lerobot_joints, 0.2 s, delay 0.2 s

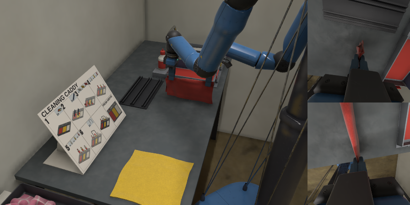R joints -35 5 97 0 -101 -5, 401 9 945, 2 2 -100, 64 -76 0, 5. L joints -9 19 78 0 -97 50, 551 138 948, 1 0 -100, 65 -76 1, 7. Torso joints 831. Base. Camera -582 918 1708, 71 -42 -56, -51 -86 0
{"right_j1.pos": -34.9, "right_j2.pos": 5.0, "right_j3.pos": 97.2, "right_j4.pos": 0.2, "right_j5.pos": -100.9, "right_j6.pos": -5.2, "right_grip.pos": 5, "left_j1.pos": -9.4, "left_j2.pos": 19.3, "left_j3.pos": 78.4, "left_j4.pos": -0.2, "left_j5.pos": -97.0, "left_j6.pos": 49.8, "left_grip.pos": 8, "t1.pos": 831.3, "forward.pos": 0.0, "left.pos": 0.0, "turn_left.pos": 0.0}

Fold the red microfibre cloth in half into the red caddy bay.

{"right_j1.pos": -34.7, "right_j2.pos": 7.1, "right_j3.pos": 100.8, "right_j4.pos": -6.0, "right_j5.pos": -106.1, "right_j6.pos": -6.8, "right_grip.pos": 0, "left_j1.pos": -8.9, "left_j2.pos": 20.6, "left_j3.pos": 82.6, "left_j4.pos": 3.7, "left_j5.pos": -97.9, "left_j6.pos": 49.6, "left_grip.pos": 5, "t1.pos": 831.3, "forward.pos": 0.0, "left.pos": -0.1, "turn_left.pos": 0.0}
